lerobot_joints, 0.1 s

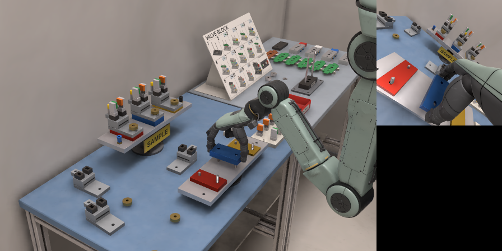R joints 25 -6 139 7 -96 -9, 451 -125 960, 0 0 -100, 97 -23 0, 94, tips 20 1 149, 31 114 150, 8 115 150, -13 51 67. Torso joints 678. Base. Camera 152 1074 1763, 29 -82 -50, -94 -34 0
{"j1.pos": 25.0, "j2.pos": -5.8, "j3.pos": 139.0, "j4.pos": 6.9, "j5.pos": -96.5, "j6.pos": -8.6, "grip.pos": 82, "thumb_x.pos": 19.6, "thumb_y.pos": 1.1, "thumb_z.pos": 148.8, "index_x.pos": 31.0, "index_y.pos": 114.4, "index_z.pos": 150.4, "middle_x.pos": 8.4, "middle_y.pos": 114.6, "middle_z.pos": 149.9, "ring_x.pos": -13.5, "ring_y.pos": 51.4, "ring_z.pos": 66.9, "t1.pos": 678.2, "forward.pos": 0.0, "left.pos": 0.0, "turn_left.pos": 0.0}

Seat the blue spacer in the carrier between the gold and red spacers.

{"j1.pos": 24.8, "j2.pos": -6.5, "j3.pos": 138.5, "j4.pos": 6.8, "j5.pos": -95.3, "j6.pos": -8.7, "grip.pos": 69, "thumb_x.pos": 20.6, "thumb_y.pos": 29.7, "thumb_z.pos": 147.8, "index_x.pos": 30.1, "index_y.pos": 100.5, "index_z.pos": 151.4, "middle_x.pos": 7.4, "middle_y.pos": 100.1, "middle_z.pos": 148.8, "ring_x.pos": -13.5, "ring_y.pos": 51.5, "ring_z.pos": 66.9, "t1.pos": 678.3, "forward.pos": 0.2, "left.pos": 0.0, "turn_left.pos": 0.0}
